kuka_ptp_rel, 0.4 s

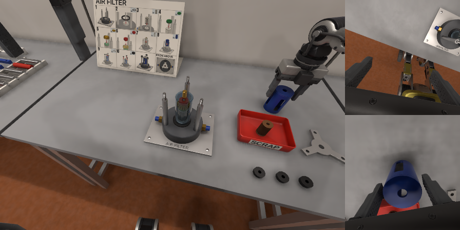R joints 92 48 -100 68 -85 83 -152, 540 -349 72, 0 0 -100, -14 -99 0, 72. L joints -16 133 43 114 -44 89 -134, 331 229 314, 0 0 -100, 0 -100 0, 110. Torso joints 408. Base. Head 5 50. Camera 117 7 427, 64 6 -77, 9 -100 0

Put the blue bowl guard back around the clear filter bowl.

R: GRIP(40.3)
